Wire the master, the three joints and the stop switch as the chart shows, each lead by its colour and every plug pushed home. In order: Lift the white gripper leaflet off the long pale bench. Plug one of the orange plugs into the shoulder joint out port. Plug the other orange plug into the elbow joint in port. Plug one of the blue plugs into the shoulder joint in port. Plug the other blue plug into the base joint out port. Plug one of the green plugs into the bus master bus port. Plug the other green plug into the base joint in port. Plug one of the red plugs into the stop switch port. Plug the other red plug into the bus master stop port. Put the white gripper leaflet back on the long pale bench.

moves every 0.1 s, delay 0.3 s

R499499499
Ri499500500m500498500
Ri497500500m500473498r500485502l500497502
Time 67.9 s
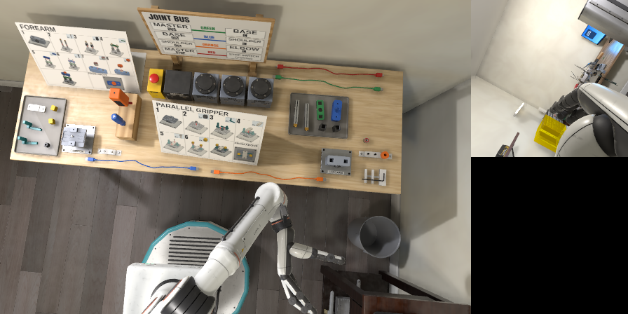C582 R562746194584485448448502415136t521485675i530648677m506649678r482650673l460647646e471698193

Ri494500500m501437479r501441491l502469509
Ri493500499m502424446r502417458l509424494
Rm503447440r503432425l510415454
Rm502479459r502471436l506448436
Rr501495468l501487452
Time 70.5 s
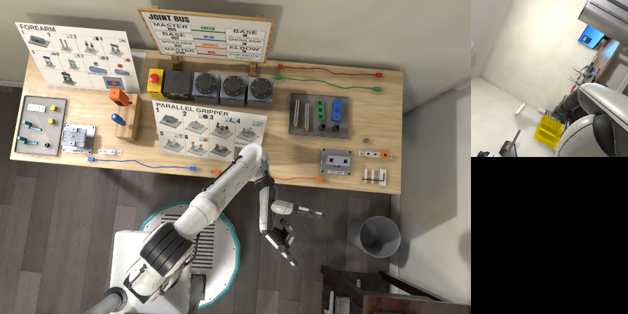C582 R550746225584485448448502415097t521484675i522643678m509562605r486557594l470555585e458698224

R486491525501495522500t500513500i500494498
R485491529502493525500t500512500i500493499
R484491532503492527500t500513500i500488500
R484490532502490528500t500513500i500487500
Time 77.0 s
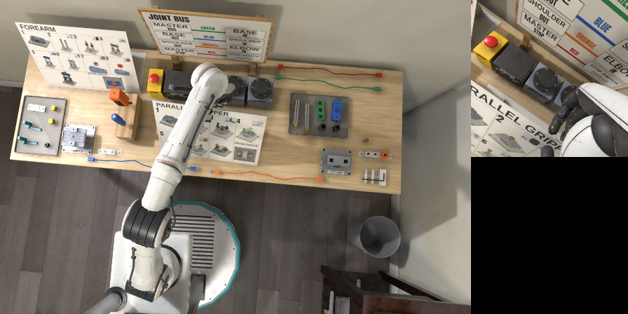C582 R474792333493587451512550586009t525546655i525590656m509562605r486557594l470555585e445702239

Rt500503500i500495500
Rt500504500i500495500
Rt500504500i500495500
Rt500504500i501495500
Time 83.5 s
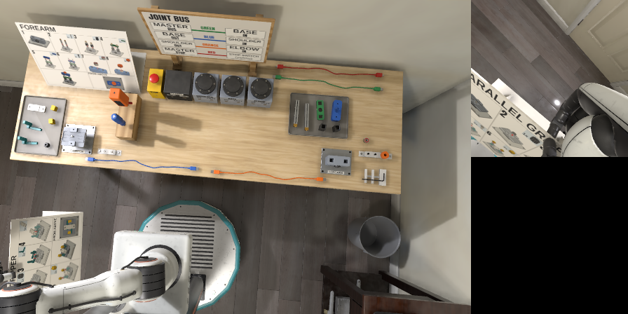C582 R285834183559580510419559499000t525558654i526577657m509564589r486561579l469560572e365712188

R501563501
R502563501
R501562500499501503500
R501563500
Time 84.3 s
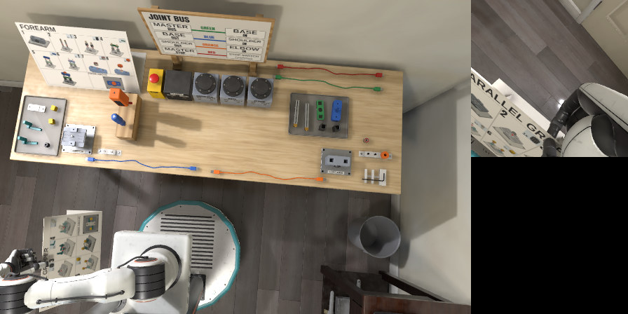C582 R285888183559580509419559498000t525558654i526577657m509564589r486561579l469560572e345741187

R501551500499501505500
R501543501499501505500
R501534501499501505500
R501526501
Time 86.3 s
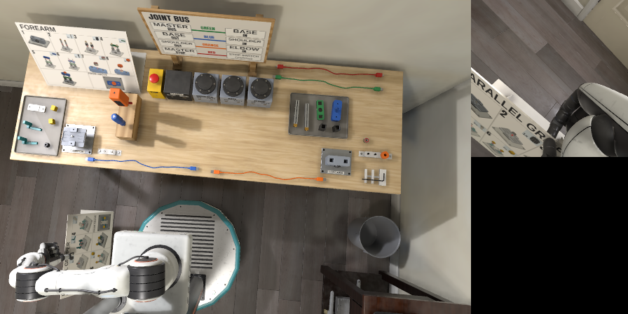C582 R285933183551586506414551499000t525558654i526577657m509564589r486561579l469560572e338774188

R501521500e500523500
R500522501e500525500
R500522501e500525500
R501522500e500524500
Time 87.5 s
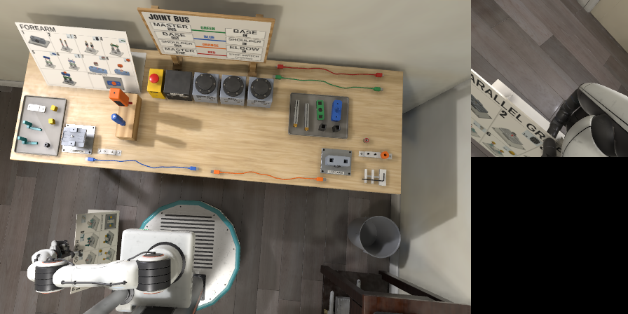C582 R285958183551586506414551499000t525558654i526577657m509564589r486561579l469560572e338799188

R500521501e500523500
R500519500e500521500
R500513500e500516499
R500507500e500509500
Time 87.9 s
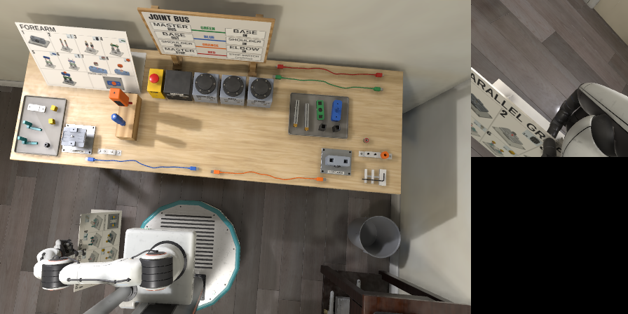C582 R285968183551586506414551499000t525558654i526577657m509564589r486561579l469560572e338809188

hold
Re501502500
hold
hold
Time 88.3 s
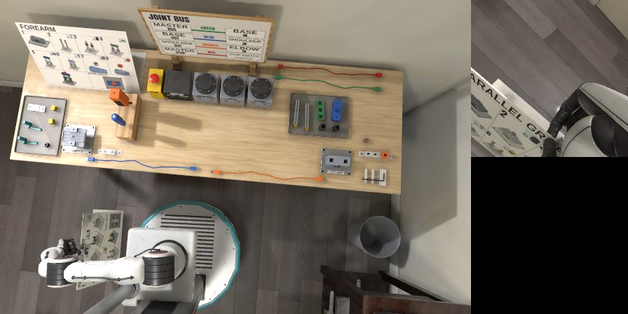C582 R285975183550586506414551499000t525558654i526577657m509564589r486561579l469560572e338816188

hold
R500509499500498498500
R499519499499496496500
R500523499498495496500
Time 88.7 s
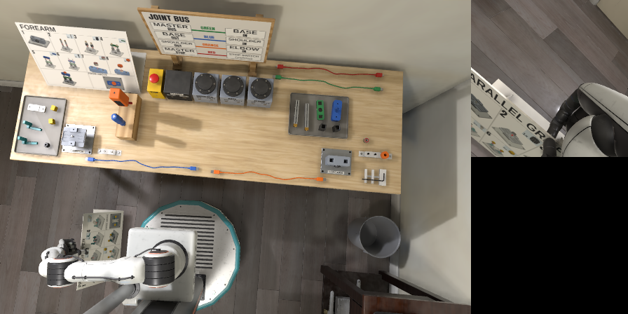C582 R285975183550586506414551499000t525558654i526577657m509564589r486561579l469560572e339816188

R499519499498496497500
R499516499498497498500
R499511499498498499500
R500505500
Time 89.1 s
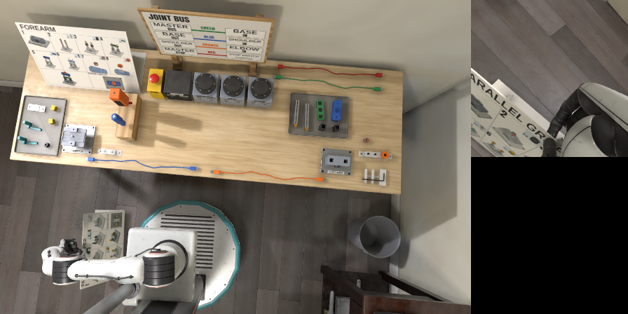C582 R285981183554584507416554495000t525558654i526577657m509564589r486561579l469560572e339826188

hold
R500499500500500500500
hold
hold
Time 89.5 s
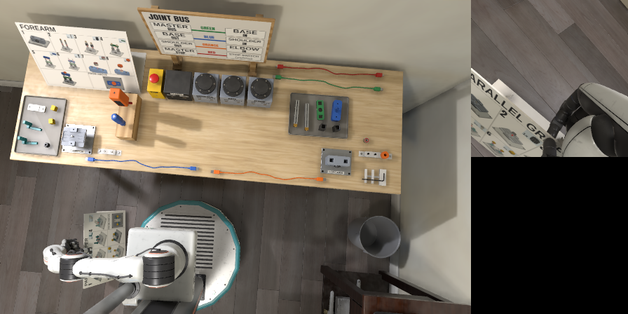C582 R285987182556583507418556489000t525558654i526577657m509564589r486561579l469560572e340834189

hold
hold
R500498500
R499498500
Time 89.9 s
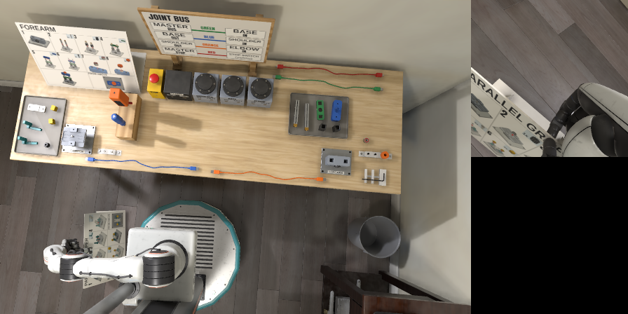C582 R285987182556583508418556489000t525558654i526577657m509564589r486561579l469560572e340834189

hold
hold
hold
R501500500
R502502500
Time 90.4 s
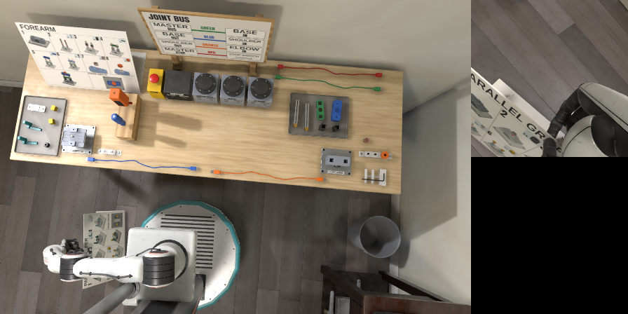C582 R284987182556583508418556489000t525558654i526577657m509564589r486561579l469560572e340835189

R502503500
R501503500i505478486
R501503500
R501504500
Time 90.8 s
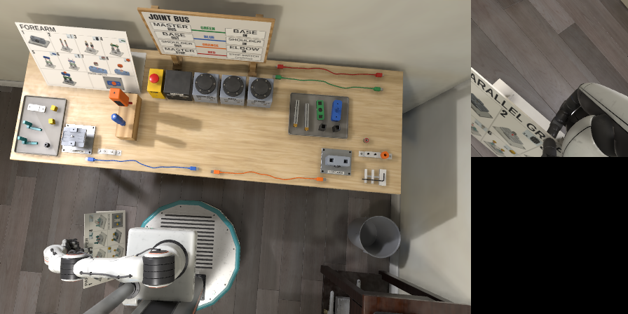C582 R285988182556583508418556489000t525558654i526577657m509564589r486561579l469560572e340835189

R500503500
R500503501
R500503501
R501504500
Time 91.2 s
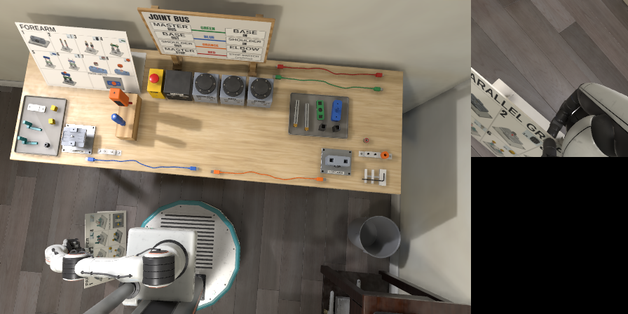C582 R285991182556583507418556489000t525558654i526577657m509564589r486561579l469560572e341838189

R501504500
R501498500
hold
hold
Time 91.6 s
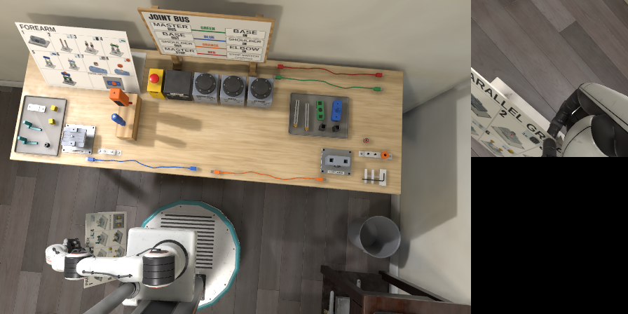C582 R284992182556583507418556489000t525557654i526576656m509564589r486561579l469560572e342840189

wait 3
R501499500t501515492i503486491
Rt500504498i501496498
Rt500499500i500501500
Rt500498500
Rt500498500i499502500
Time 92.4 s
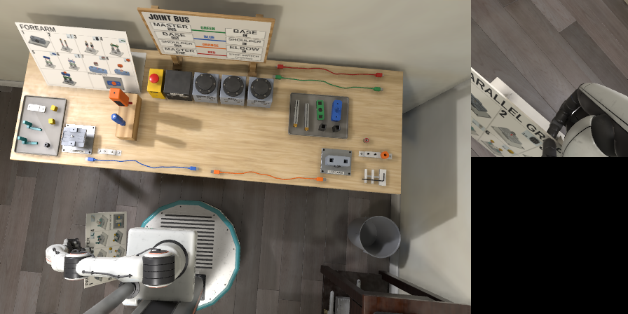C582 R285992182556583507418556489000t525557654i526576657m509564589r486561579l469560572e341840189

Rt500498500i499502500
Rt500493500i499508500m500500503r500499502l500499502
Rt500488500i499512499m500501506r500495505l501497507
Rt500488500i499513500m500497511r500497509l501498505
Rt500492500i499508500m500498511r500499505l501498507
Rm499498509r500500503l501499506
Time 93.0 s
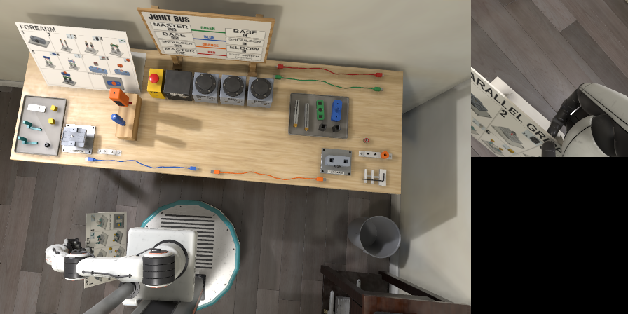C582 R285992182556582507418557490002t525550655i525583657m509564591r486560580l468559573e341840189

Rr500500503l501499506
Rl500500503
Rm500500501r500500503l500500502
Rr500500503
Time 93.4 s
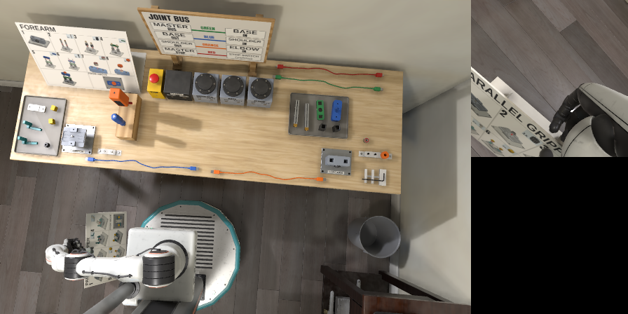C582 R285992182556582508418557489016t525540655i524594657m509562604r486557588l469556582e341840189

Rr500500503
Rr500500503
hold
hold
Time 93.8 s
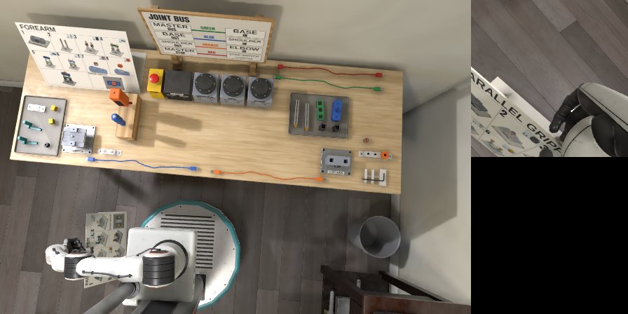C582 R285992182556582508418557489016t525540655i524594657m509561605r486557592l469556585e341840189

R494488502500503503500
R488474505499505505500
R487459509498505505500
R492450512499505502500
R497441514499504500500
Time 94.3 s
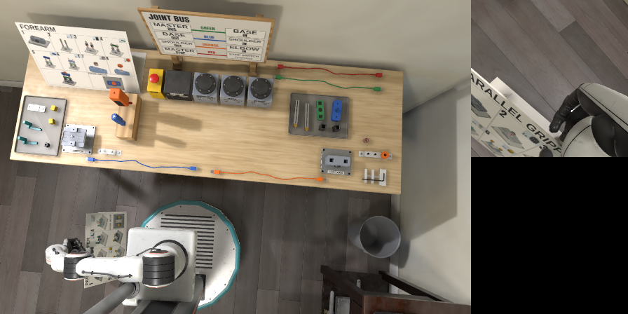C582 R284990183555583507417555491016t525540655i524594657m509561605r486557594l469556585e341838189

R501437516498501498500
R503435517497500497500
R504435517498501497500
R504434517498501498500
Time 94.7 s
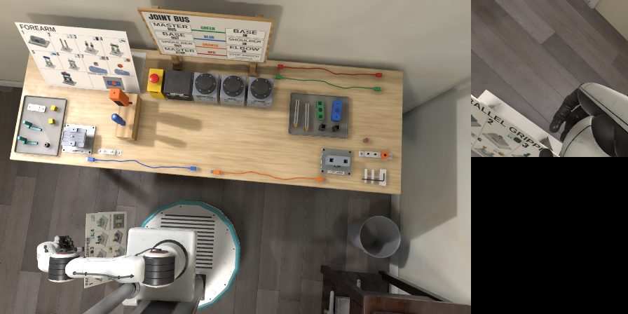C582 R279970187550586501414550496016t525540655i524594657m509561605r486557594l469556585e339815193

R504434517498501499500
R504435517497501500500
R505434518497501501500
R507435521497501501500
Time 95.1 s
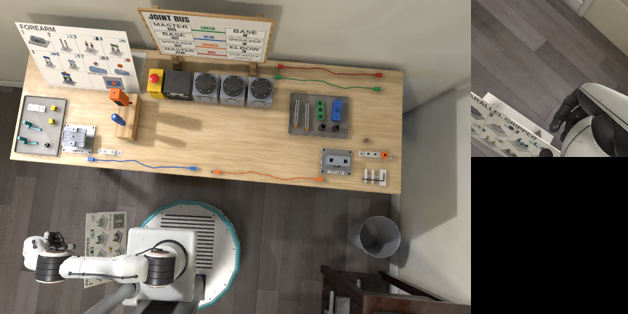C582 R280941194550586498414550496016t525540655i524594657m509561605r486557594l469556585e343789198

R508436525498502501500
R510439529498503502500
R512442532498503502500
R514444537498504503500
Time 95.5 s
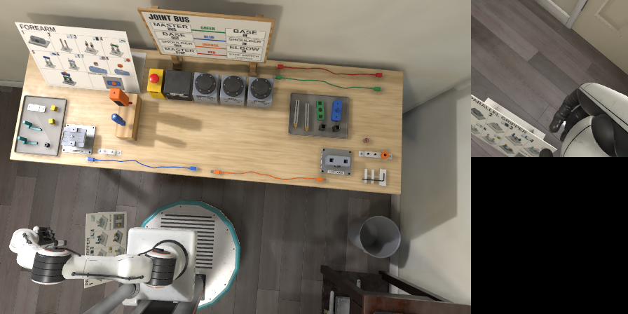C582 R282913202547588494411546496016t525540655i524594657m509561605r486557594l469556585e354768202

R516446539498505503500
R517446541498506504500
R517448540499506504500
R517447541500505505500
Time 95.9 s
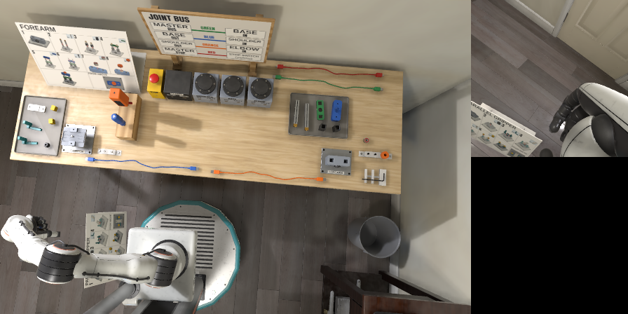C582 R286891214541590490409542499016t525540655i524594657m509561605r486557594l469556585e370752207

R517448541500505505500
R517447541501505506500
R518447540501505506500
R523450540501505506500
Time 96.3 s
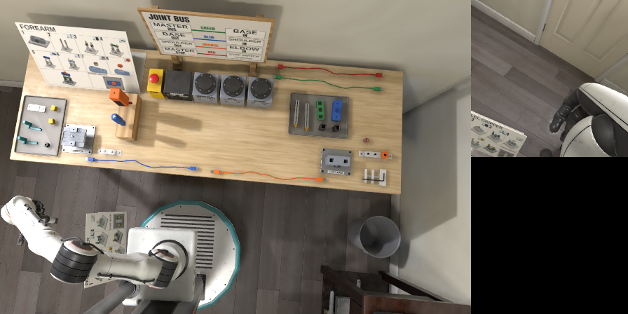C582 R293865233531594484406532508016t525540655i524594657m509561605r486557594l469556585e386741210

R528454541501506506500
R537461540501507505500
R546469538500508503500
R554479535499509501500
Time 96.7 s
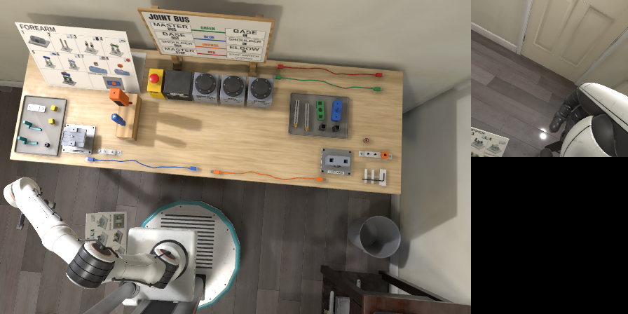C582 R300843251519597483404521516016t525540655i524594657m509561605r486557594l469556585e401734208

R559486532498510500500
R561491530498511500500
R561494529498511500500
R562494529498512500500
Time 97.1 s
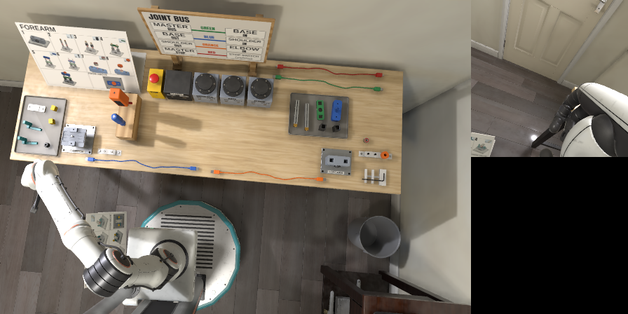C582 R319830267509598482405514528016t525540655i524594657m509561605r486557594l469556585e415730204

R564494529498512500500
R563495528498512501500
R563495526498513501500
R564496524498513501500
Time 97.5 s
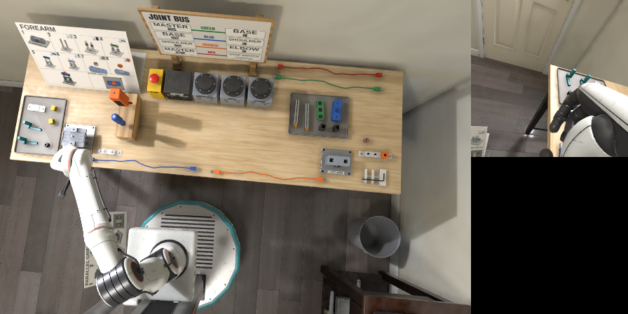C582 R345826280503597478411513544016t525540655i524594657m509561605r486557594l469556585e423729198

R566498522498513501500
R567501518498514501500
R567502514498514502500
R569503511498514502500
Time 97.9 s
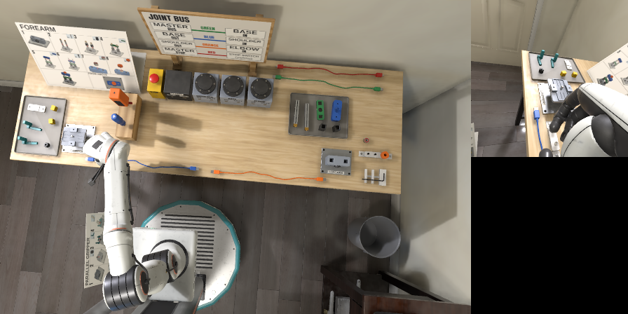C582 R372824292493597475421510561016t525540655i524594657m509561605r486557594l469556585e426728195

R569505508498514502500
R569506507498514502500
R569507505498514503500
R569508502498515504500
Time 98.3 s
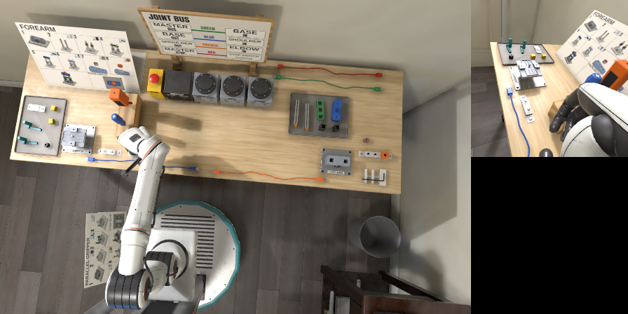C582 R400825299483595475436508576016t525540655i524594657m509561605r486557594l469556585e428728195

R568508498498515504500
R568510492498514504500
R568512487499514504500
R566513482499515505500
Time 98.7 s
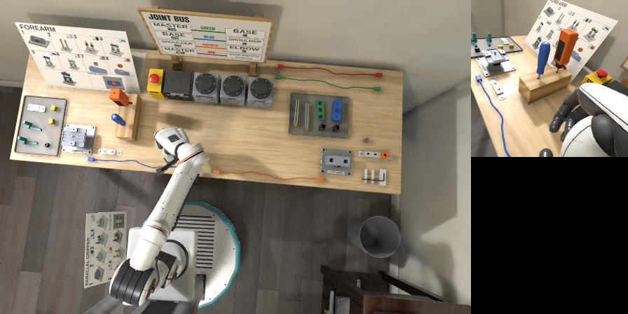C582 R429828301471593478454506589016t525540655i524594657m509561605r486557594l469556585e431729199

R564514479499515505500
R561514477500514505500
R556513478500513505500
R549511481501511504500
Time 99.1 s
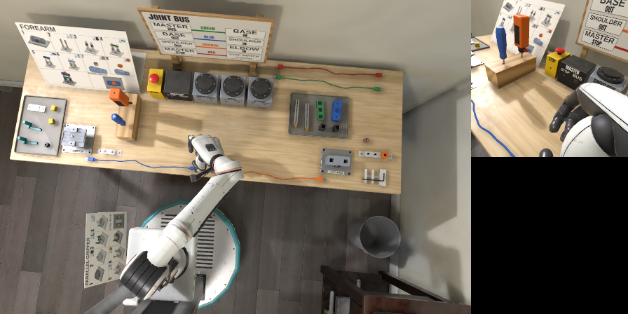C582 R454832298460590484472504596016t525540655i524594657m509561605r486557594l469556585e438730203

R540509484501508503500
R532507487501506502500
R524506490501505501500
R514503494500503500500
